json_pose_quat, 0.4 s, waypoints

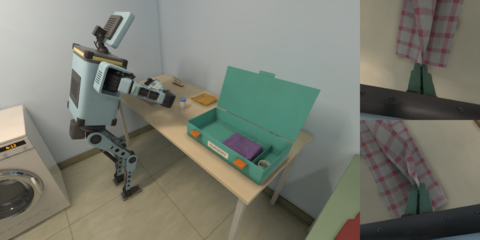R 455 38 872, 41 52 -75, 91 -24 34, 2. L 398 304 886, 42 -13 -90, -91 -4 -42, 2. Base. Camera -255 -1268 1547, 51 67 -55, 79 -62 -2
{"right": {"position": [0.455, 0.038, 0.872], "rotation": [0.065, -0.707, -0.611, -0.349], "gripper": 0.002}, "left": {"position": [0.398, 0.304, 0.886], "rotation": [0.104, -0.695, 0.683, -0.199], "gripper": 0.002}, "base": [0.000, 0.000, 0.000]}

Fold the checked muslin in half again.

{"right": {"position": [0.454, 0.038, 0.871], "rotation": [0.064, -0.706, -0.612, -0.350], "gripper": 0.000}, "left": {"position": [0.397, 0.304, 0.885], "gripper": 0.000}}
